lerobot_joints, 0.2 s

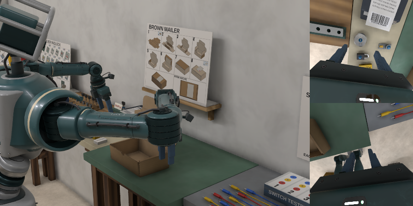R joints 98 64 -99 117 93 -87 56, 399 -271 141, 0 0 -100, -6 -100 0, 40. L joints 89 53 -96 65 90 -70 8, 599 421 105, 24 -1 -97, -7 -100 0, 80. Torso joints 370. Base. Camera -481 -1338 768, 59 75 -30, 78 -62 -2
{"right_j1.pos": 98.3, "right_j2.pos": 64.0, "right_j3.pos": -99.0, "right_j4.pos": 117.4, "right_j5.pos": 92.6, "right_j6.pos": -86.8, "right_j7.pos": 56.3, "right_grip.pos": 36, "left_j1.pos": 89.1, "left_j2.pos": 52.9, "left_j3.pos": -96.2, "left_j4.pos": 64.7, "left_j5.pos": 90.2, "left_j6.pos": -69.7, "left_j7.pos": 8.3, "left_grip.pos": 73, "t1.pos": 369.8, "forward.pos": 0.0, "left.pos": 0.0, "turn_left.pos": 0.0}

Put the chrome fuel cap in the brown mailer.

{"right_j1.pos": 98.3, "right_j2.pos": 64.0, "right_j3.pos": -99.0, "right_j4.pos": 117.4, "right_j5.pos": 92.6, "right_j6.pos": -86.8, "right_j7.pos": 56.3, "right_grip.pos": 36, "left_j1.pos": 86.0, "left_j2.pos": 50.6, "left_j3.pos": -95.9, "left_j4.pos": 60.7, "left_j5.pos": 90.2, "left_j6.pos": -67.1, "left_j7.pos": 6.7, "left_grip.pos": 73, "t1.pos": 369.7, "forward.pos": -0.1, "left.pos": 0.0, "turn_left.pos": 0.0}
